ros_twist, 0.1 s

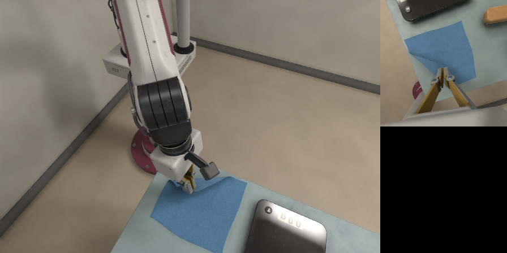R 491 449 904, 5 18 -98, 99 -13 3, 3. Camera 659 528 1423, -53 -24 -82, -42 91 0

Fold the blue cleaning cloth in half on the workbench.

twist: {linear: {x: 0.076, y: -0.011, z: -0.003}, angular: {x: 0.33, y: 0.22, z: -0.59}}
gripper: {position: 0.006}
